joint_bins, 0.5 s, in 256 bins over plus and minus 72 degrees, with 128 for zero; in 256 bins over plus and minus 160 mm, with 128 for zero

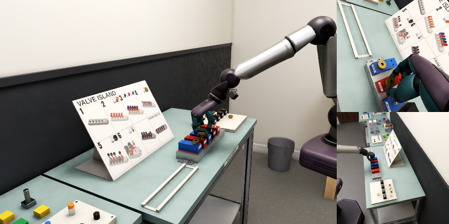R joints -49 23 1 95 17 26 -26, 389 450 93, 1 0 -100, 45 89 0, 10, tips 15 30 124, 16 64 125, 7 45 63, -10 43 56, -22 42 51. Torso joints 548. Base. Camera -296 1109 472, 77 -56 -29, -60 -80 -3

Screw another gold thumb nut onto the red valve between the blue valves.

129 129 129 129 128 126 127 0 128 128 128 128 128 128 128 128 128 128 128 128 128 128 128 128 128 128 128
